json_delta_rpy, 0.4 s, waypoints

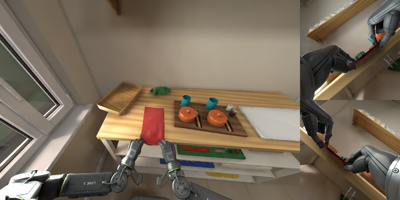R 391 -39 866, 78 25 -57, 55 18 82, 0, tips 14 31 105, 22 40 105, 6 44 106, -8 36 47, -18 35 43. L 393 65 867, 78 -25 -57, -54 18 -82, 0, tips 14 -33 105, 23 -42 106, 6 -44 107, -9 -36 47, -18 -35 43. Base. Head 4 42. Camera 134 6 1417, 74 5 -67, 7 -100 0

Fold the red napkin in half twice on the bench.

{"right": {"position": {"x": 13.9, "y": -0.1, "z": 29.8}, "rotation": {"roll": 0.5, "pitch": 6.5, "yaw": 0.2}, "thumb": {"thumb_x": 2.0, "thumb_y": 26.5, "thumb_z": -11.9}, "index": {"index_x": -6.4, "index_y": -12.2, "index_z": -5.7}, "middle": {"middle_x": -2.7, "middle_y": -13.7, "middle_z": -8.0}, "ring": {"ring_x": -0.1, "ring_y": -0.5, "ring_z": 0.0}, "little": {"little_x": 0.3, "little_y": -0.6, "little_z": 0.5}}, "left": {"position": {"x": 13.8, "y": -0.5, "z": 28.4}, "rotation": {"roll": 0.2, "pitch": 7.1, "yaw": 0.1}, "thumb": {"thumb_x": 0.7, "thumb_y": -25.9, "thumb_z": -12.1}, "index": {"index_x": -7.1, "index_y": 12.7, "index_z": -6.3}, "middle": {"middle_x": -2.4, "middle_y": 13.8, "middle_z": -8.6}, "ring": {"ring_x": 0.5, "ring_y": 1.2, "ring_z": 1.2}, "little": {"little_x": 0.4, "little_y": 0.4, "little_z": 0.2}}, "base": {"forward": 0.1, "left": 0.0, "turn_left": 0.0}}
